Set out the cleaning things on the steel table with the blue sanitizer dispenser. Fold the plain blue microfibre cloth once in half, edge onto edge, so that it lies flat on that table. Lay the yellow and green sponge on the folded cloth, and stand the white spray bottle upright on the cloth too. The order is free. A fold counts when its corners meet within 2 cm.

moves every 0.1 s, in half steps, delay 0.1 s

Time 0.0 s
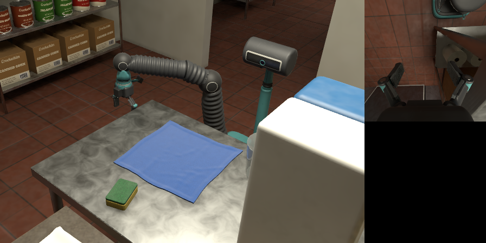C534 R445734610500600500578500437096e537701623

hold
R500494500
R500480500e500482500
R500464500e500464500
R500452500e500454500
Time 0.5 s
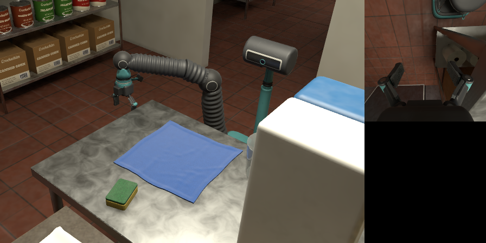C534 R445731610500600500578500437096e537700623

R500448500e498456500
R500452500e498456500
R500460500e500456500
R500472500e504458501
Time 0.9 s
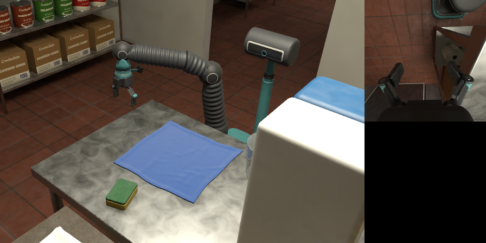C534 R445720610500600500578500437096e537691623

hold
hold
hold
hold
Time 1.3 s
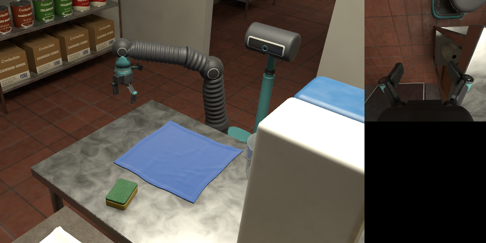C534 R445718610500600500578500437096e537685623

hold
R504480497
R509456492
R520430486
R530418476500500500494
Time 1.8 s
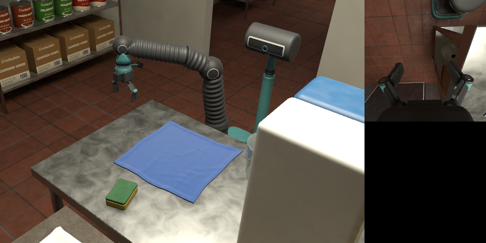C534 R446714609500600500578500437096e537686623

R553432459
R572458443500498500488
R586480432
R590492429500498498484
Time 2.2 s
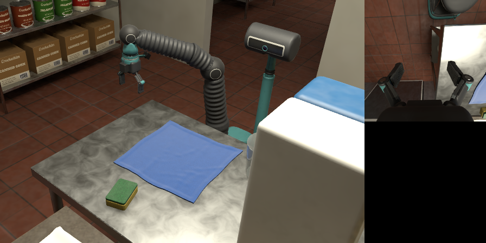C534 R456700601499600500578501438094e540685623

R590498429500498498500
R590498429498498498494
R592500428498498498500
R592500428498498498494
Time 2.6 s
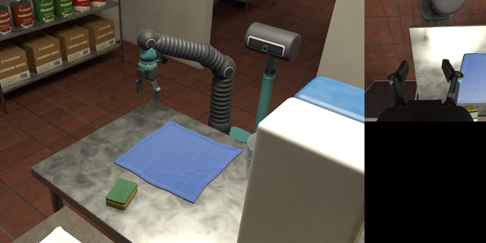C534 R474699586500600501579501439074e551685625

R589500427500498498500
R589498427500498498493
R589500427498498498500
R592498428498498498493
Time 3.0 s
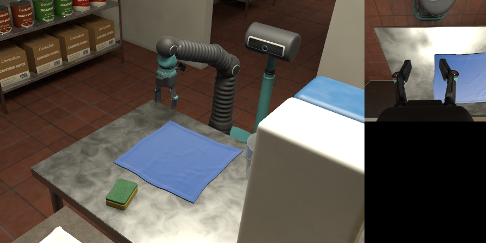C534 R491699573499600501580501440065e556685630

R592500428498498498500
R591500426500498498494
R590500429500498498500
R589500427498496498494
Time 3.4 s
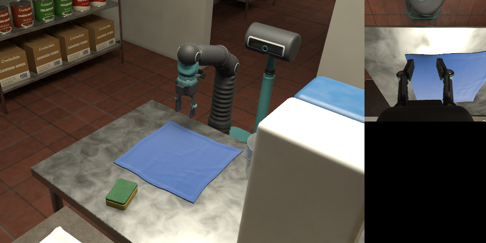C534 R512699557499600501581501441050e555685631

R590498429
R591500426499498496493
R591500426499498496500
R589502427500498498496
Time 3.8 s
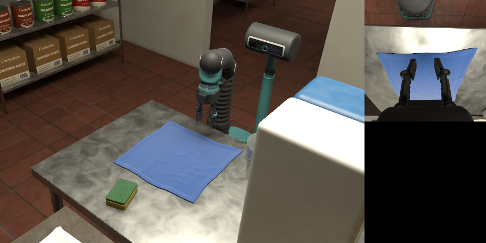C534 R528698544499600500582501442042e551685625

R586510432
R577520435
R558526452
R537528470
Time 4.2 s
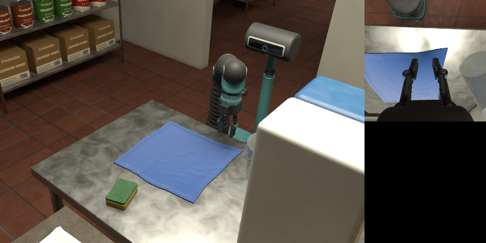C534 R548700528499600501582501443035e551685613

R518518486
hold
hold
hold
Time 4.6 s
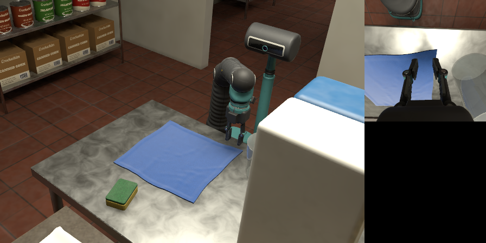C534 R553704524500600501582501443035e552686611

R500502500
R502508500
R502510500
R500512502498498500500
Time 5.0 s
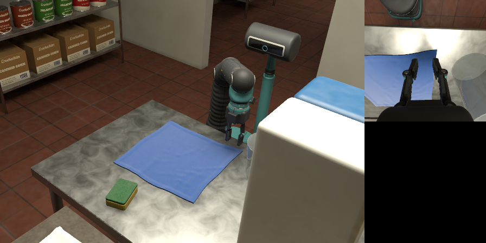C534 R553705523500600500582500443034e552685612

R500512502
R502510502
R502512500
R500512502
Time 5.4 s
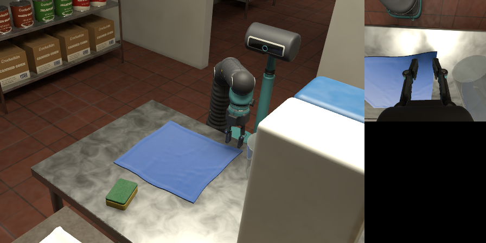C534 R554707524500600499583500444034e552685613

R500512502500500498500
R500510500
R500510500
R500512500
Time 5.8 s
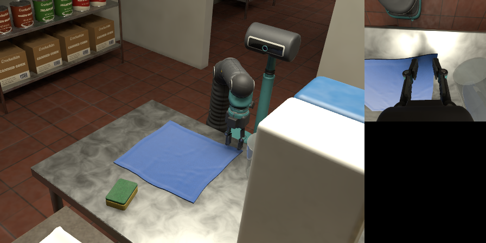C534 R554709524501600499583499444034e552685615

R500512500
R500512500
R500510500
R500510500
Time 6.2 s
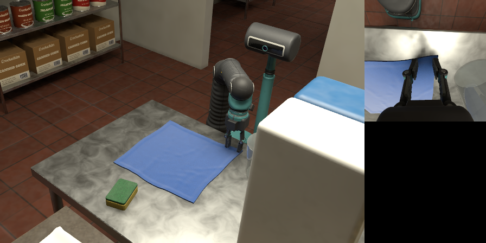C534 R554712524501600499583499444034e552685615

R500512500
R500512500
R500498500
R500498500
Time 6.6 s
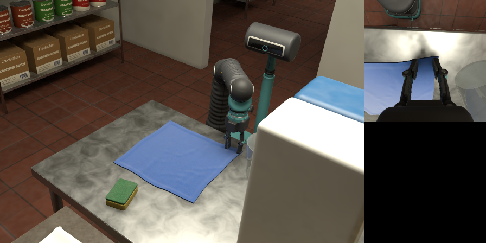C534 R554713524500600499583499444035e552685616

hold
hold
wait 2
R500504500
R500506500500500500490
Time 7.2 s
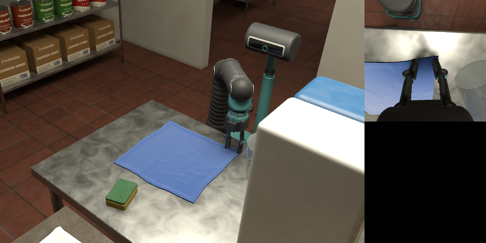C534 R554713524501600499583499444034e552685616

R500504500500500500490
R500504500500500500490
hold
R500504500500500500490
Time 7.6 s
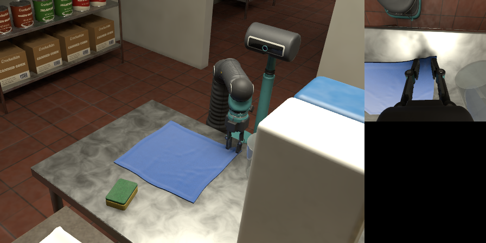C534 R554713524500600499583499444025e552685616

R500504500500500500490
R500504500502500500490
R500504500502500500490
R500506498500500500490
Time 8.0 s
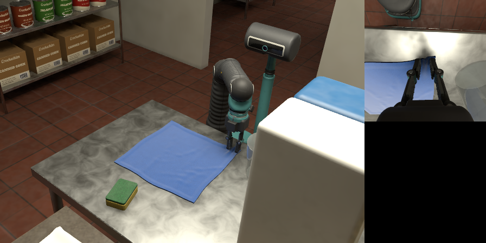C534 R554713524500600500583499444016e552685616

R500504500500500500492
R500504500500500500494
hold
hold
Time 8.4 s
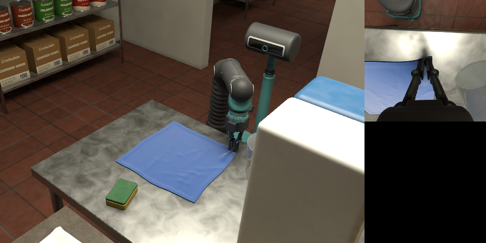C534 R554713524500600499583499444005e552685616

hold
hold
R500504500500500500490
hold
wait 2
